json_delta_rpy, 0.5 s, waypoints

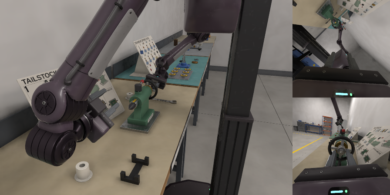R 295 -71 125, 8 100 0, 97 -8 24, 31. L 288 447 270, -9 -100 0, 71 -6 71, 40. Base. Camera 61 931 494, 23 -90 -38, -97 -25 0

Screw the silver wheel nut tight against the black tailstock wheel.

{"right": {"position": {"x": -20.7, "y": -64.5, "z": 28.2}}, "left": {"position": {"x": 0.1, "y": -0.6, "z": 0.3}}}
